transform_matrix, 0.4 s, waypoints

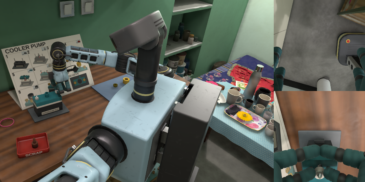R 555 -216 92, 0 -1 -100, -89 45 0, 0, tips 19 -5 109, 19 7 108, -19 13 109, -19 -13 108. L 337 471 221, 0 0 -100, 0 -100 0, 112, tips 19 66 131, 19 -66 131, -19 -66 131, -19 66 131. Base. Camera -160 576 811, 32 -78 -55, -89 -44 11
right matrix: -0.451 -0.893 0.000 0.555 -0.893 0.451 -0.006 -0.216 0.006 -0.003 -1.000 0.092; gripper: 0.000; thumb: 0.019 -0.005 0.109; index: 0.019 0.007 0.108; middle: -0.019 0.013 0.109; ring: -0.019 -0.013 0.108
left matrix: 1.000 -0.001 -0.001 0.337 -0.001 -1.000 -0.002 0.471 -0.001 0.002 -1.000 0.221; gripper: 0.112; thumb: 0.019 0.066 0.131; index: 0.019 -0.066 0.131; middle: -0.019 -0.066 0.131; ring: -0.019 0.066 0.131
base: 0.000 0.000 0.000

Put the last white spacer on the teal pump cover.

right matrix: -0.451 -0.892 0.000 0.555 -0.892 0.451 -0.006 -0.216 0.005 -0.003 -1.000 0.082; thumb: 0.019 -0.004 0.108; index: 0.019 0.004 0.107; middle: -0.019 0.010 0.107; ring: -0.019 -0.010 0.107
left matrix: 1.000 -0.001 0.000 0.338 -0.001 -1.000 -0.002 0.471 0.000 0.002 -1.000 0.221
base: 0.000 0.000 -0.001
